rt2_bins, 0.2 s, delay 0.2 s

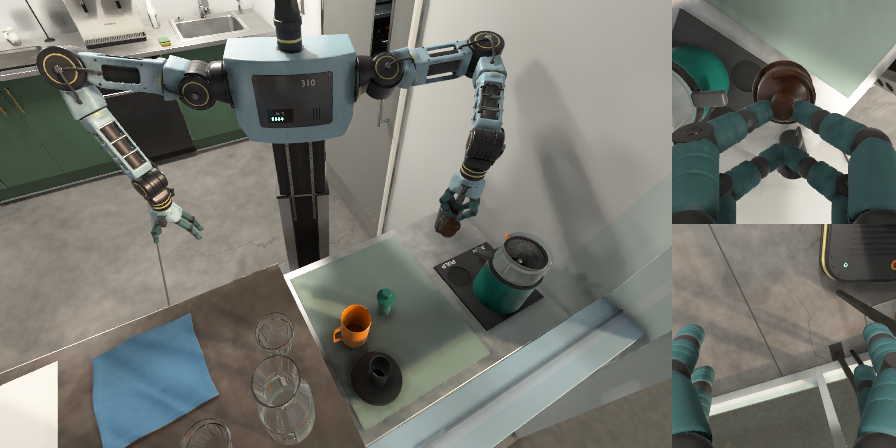R 168 -418 134, 0 0 -100, 0 100 0, 112, tips 19 -66 131, 19 66 131, -19 66 131, -19 -66 131. L 333 419 308, 0 -1 -100, -61 -79 0, 10, tips 19 12 129, 19 -14 130, -19 -5 126, -19 5 126. Base. Camera 916 -1 965, -66 9 -75, 13 99 1

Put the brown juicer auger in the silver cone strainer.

0 128 128 128 128 128 128 0 128 128 128 128 128 128 128 128 128 128 128 128 141 158 145 128 129 131 255 128 129 129 128 127 129 128 127 129 128 129 129 128 128 128
